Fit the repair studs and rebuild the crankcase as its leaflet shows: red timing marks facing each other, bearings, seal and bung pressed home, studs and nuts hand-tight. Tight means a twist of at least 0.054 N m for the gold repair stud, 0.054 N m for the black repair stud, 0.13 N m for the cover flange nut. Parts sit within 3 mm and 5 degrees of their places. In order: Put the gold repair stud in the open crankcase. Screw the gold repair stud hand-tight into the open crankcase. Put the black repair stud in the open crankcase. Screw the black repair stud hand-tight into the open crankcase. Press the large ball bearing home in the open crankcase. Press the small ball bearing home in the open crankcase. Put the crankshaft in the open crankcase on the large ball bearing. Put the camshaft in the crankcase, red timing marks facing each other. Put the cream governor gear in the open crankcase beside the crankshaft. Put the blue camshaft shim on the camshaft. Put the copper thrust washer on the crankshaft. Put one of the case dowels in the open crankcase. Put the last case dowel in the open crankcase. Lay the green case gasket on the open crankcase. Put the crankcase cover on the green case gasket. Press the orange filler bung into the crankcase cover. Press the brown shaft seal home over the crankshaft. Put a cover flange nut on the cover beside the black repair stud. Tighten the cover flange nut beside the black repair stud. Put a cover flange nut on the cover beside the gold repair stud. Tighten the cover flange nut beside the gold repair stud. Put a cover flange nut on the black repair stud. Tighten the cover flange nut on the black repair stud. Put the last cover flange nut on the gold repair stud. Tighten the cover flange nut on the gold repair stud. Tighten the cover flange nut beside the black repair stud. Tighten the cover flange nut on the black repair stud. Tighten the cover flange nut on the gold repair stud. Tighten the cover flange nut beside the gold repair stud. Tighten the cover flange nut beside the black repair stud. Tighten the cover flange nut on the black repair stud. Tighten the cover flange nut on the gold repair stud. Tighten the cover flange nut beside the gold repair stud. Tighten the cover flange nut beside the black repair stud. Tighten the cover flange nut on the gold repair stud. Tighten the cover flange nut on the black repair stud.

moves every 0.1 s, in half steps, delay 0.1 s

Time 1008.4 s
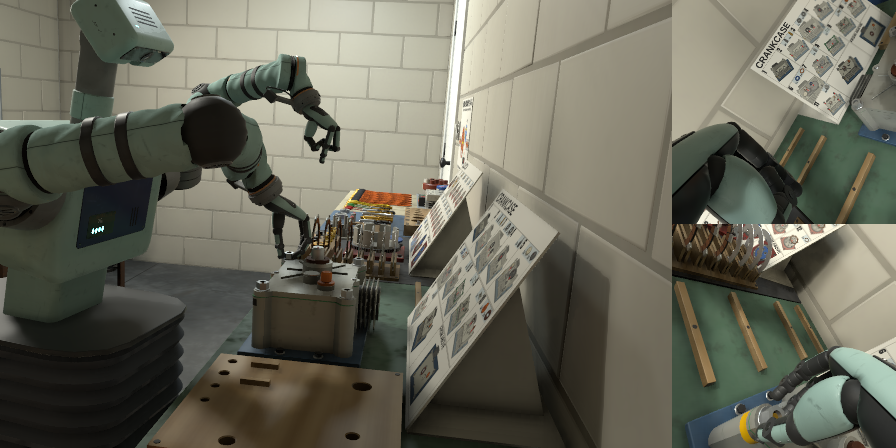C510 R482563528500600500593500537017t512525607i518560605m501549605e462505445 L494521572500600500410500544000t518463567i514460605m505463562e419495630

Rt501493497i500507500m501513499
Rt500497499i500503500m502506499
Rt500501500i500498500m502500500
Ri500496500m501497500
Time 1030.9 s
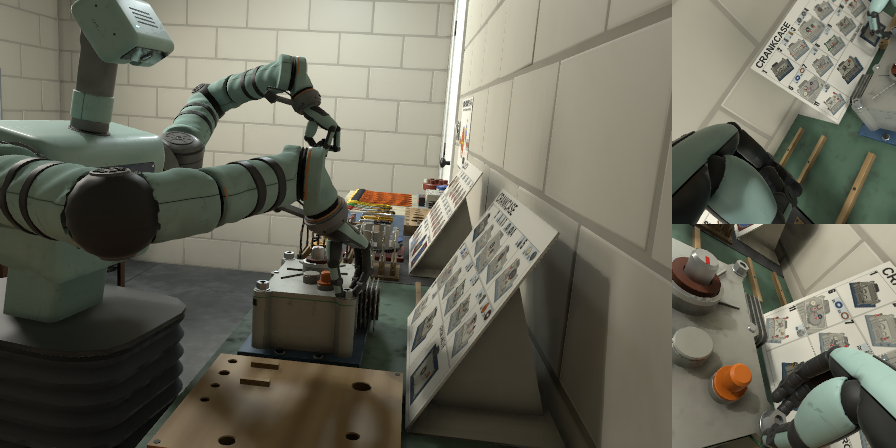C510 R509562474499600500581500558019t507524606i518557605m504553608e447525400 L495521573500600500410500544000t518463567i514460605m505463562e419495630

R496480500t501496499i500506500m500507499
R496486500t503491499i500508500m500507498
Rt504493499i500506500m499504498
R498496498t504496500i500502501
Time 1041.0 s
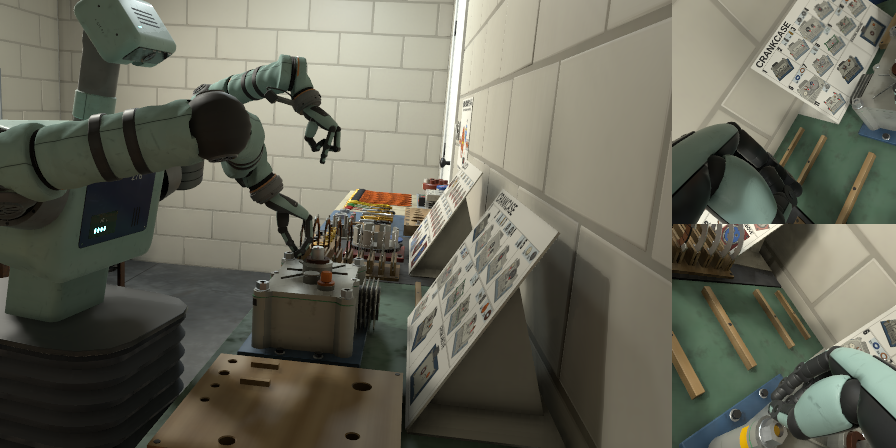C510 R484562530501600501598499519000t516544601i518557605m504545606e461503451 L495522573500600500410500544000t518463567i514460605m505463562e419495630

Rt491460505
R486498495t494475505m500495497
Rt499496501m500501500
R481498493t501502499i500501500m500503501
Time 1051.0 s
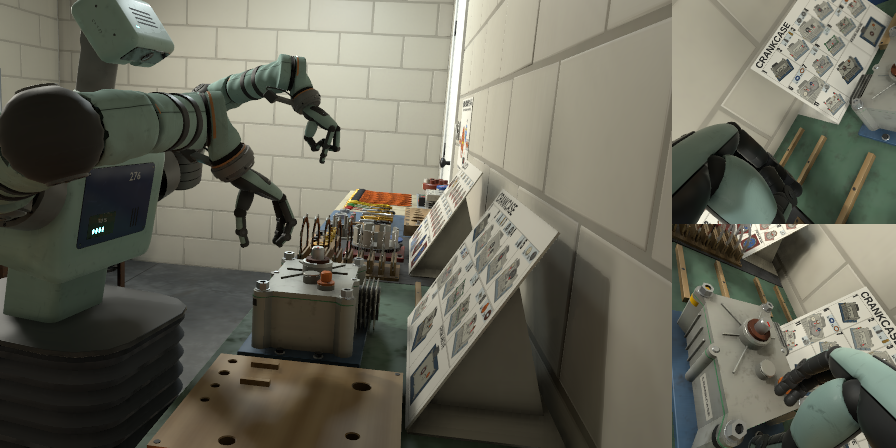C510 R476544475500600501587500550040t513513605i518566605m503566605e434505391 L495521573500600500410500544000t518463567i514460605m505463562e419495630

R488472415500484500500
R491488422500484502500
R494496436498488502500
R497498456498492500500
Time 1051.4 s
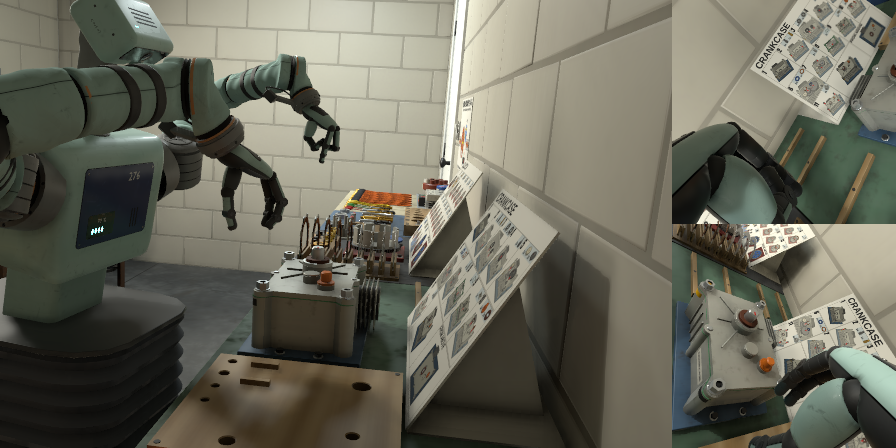C510 R473536458500600501581500559040t513513605i518566605m503566605e418505381 L494521572500600500410500544000t518463567i514460605m505463562e419495630

R496498476
R497498488500498500500
hold
hold
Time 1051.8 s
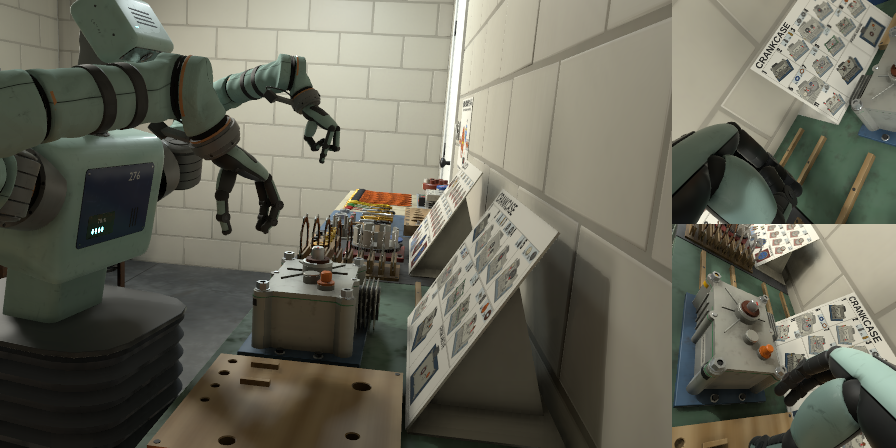C510 R473536452500600501578500563040t513513605i518566605m503566605e412506379 L494521572500600500410500544000t518463567i514460605m505463562e419495630

hold
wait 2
R498498502
hold
hold
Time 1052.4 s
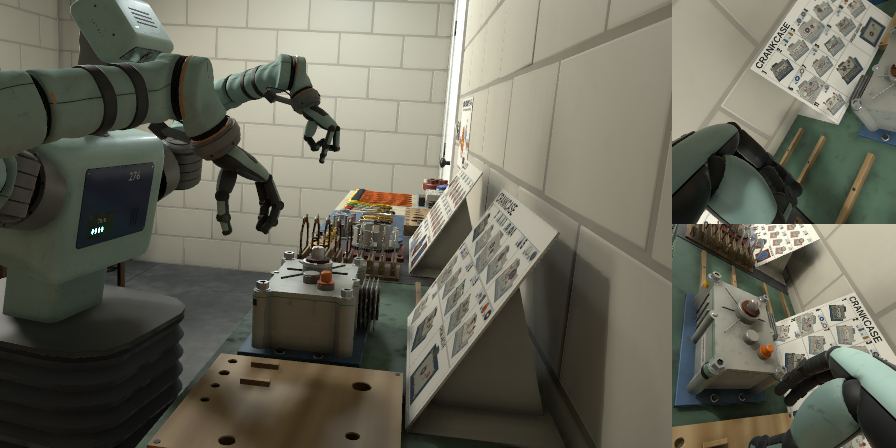C510 R473536452500600500578500563040t513513605i518566605m503566605e412506379 L494521572500600500410500544000t518463567i514460605m505463562e419495630

hold
Lt500500502i500497501
Lt499501515i499485504m500500510
Lt497516532i500468503m499488529
Lt496536535i501458500m498469540
Lt496545522i503467498m499451532
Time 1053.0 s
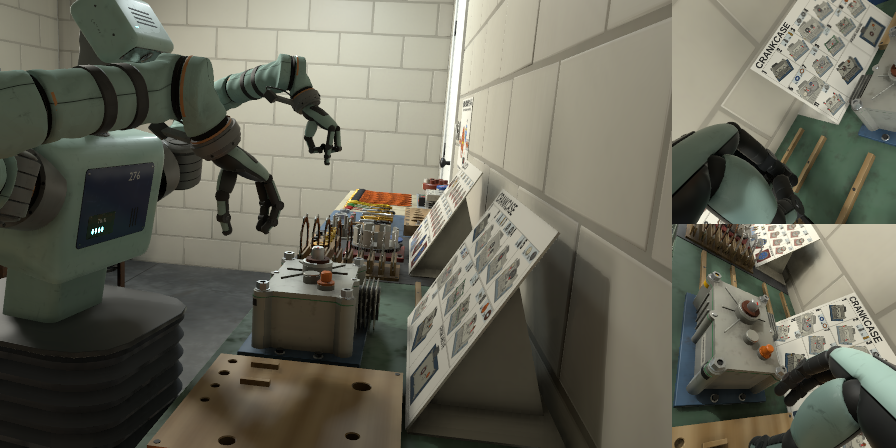C510 R473537452500600500578500563040t513513605i518566605m503566605e412506379 L494521572500600500410500544005t516468589i514442608m504460581e419495630

Lt498534507i504476496m500462516
Lt499518498m500473503
Lt500507498
hold
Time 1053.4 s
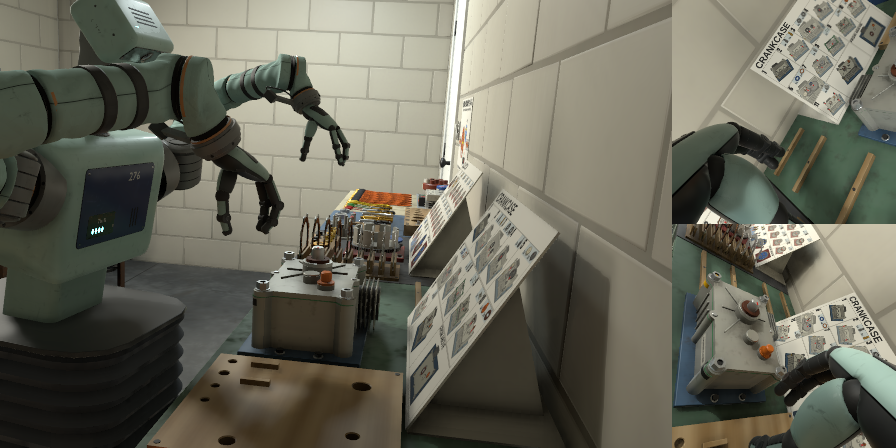C510 R473537452500600500578500563040t513513605i518566605m503566605e412506379 L494521572500600500410500544081t513508604i518412605m504415606e419495630

hold
hold
hold
hold
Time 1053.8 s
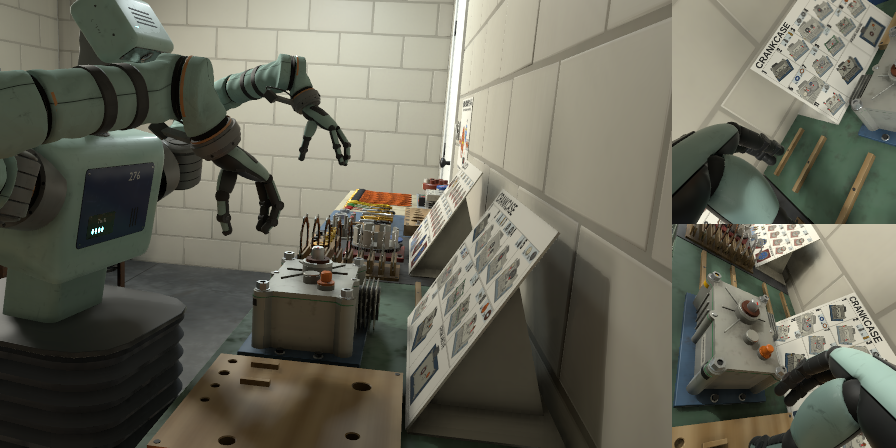C510 R473537452500600500578500563040t513513605i518566605m503566605e412506379 L494521572500600500410500544081t513510603i518411604m503411606e419495630

hold
hold
hold
hold
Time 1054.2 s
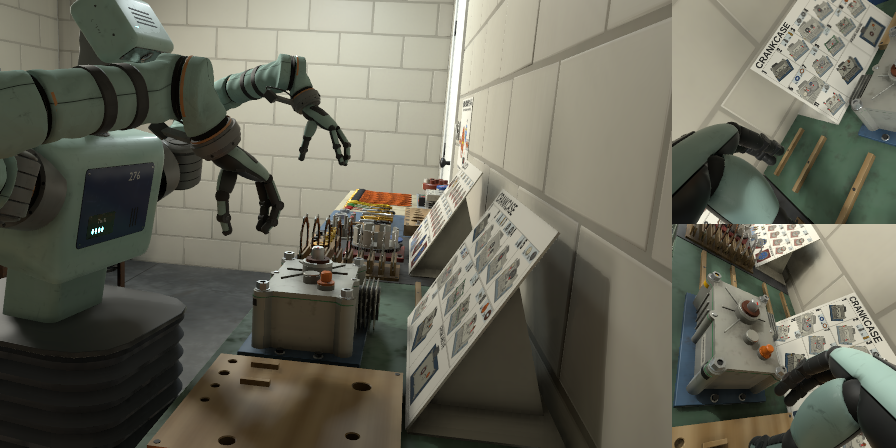C510 R473537452500600500578500563040t513513605i518566605m503566605e412506379 L494521572500600500410500544081t513510603i518411604m503411606e419495630

done
